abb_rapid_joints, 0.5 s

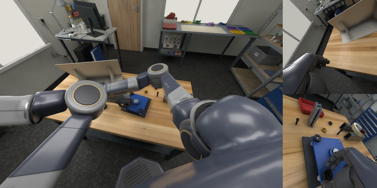R joints 11 79 -102 73 68 -109 155, 491 -130 866, 0 0 -100, -2 -100 0, 33, tips 15 23 124, 24 70 125, 6 71 125, -10 40 66, -21 40 60. L joints -38 96 64 110 -69 -100 -66, 467 275 1120, 0 0 -100, -100 -1 0, 96, tips 15 12 123, 21 -106 124, 4 -106 125, -13 -107 122, -28 -104 102. Torso joints 580. Base. Head -30 50. Camera 101 -39 1437, 56 -32 -76, -50 -87 0
T_ROB_R: MoveAbsJ [10.9,79.3,-102.4,73.0,67.5,-109.2,154.9], vmax, fine, tool0;
T_ROB_R: g_MoveTo 32.6;
T_ROB_R: Set_thumb [15.3,22.8,124.4];
T_ROB_R: Set_index [24.1,70.0,125.5];
T_ROB_R: Set_middle [5.9,70.7,125.5];
T_ROB_R: Set_ring [-9.8,40.4,65.9];
T_ROB_R: Set_little [-21.4,39.6,59.6];
T_ROB_L: MoveAbsJ [-37.9,95.8,64.0,110.4,-69.0,-99.5,-66.0], vmax, fine, tool0;
T_ROB_L: g_MoveTo 96.0;
T_ROB_L: Set_thumb [15.1,12.0,123.1];
T_ROB_L: Set_index [21.1,-105.7,124.2];
T_ROB_L: Set_middle [4.0,-106.2,125.3];
T_ROB_L: Set_ring [-12.5,-106.9,121.5];
T_ROB_L: Set_little [-28.1,-104.4,102.2];
Set_torso [579.6];
Set_base [0.0,0.0,0.0];
Set_head [-29.7,49.6];

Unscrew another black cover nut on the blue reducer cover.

T_ROB_R: MoveAbsJ [10.8,79.3,-102.3,72.9,67.6,-109.3,154.9], vmax, fine, tool0;
T_ROB_R: g_MoveTo 20.1;
T_ROB_R: Set_thumb [15.3,24.9,124.6];
T_ROB_R: Set_index [24.2,59.3,125.5];
T_ROB_R: Set_middle [5.9,61.1,125.5];
T_ROB_R: Set_little [-21.2,39.6,59.9];
Set_base [0.0,-0.1,0.0];
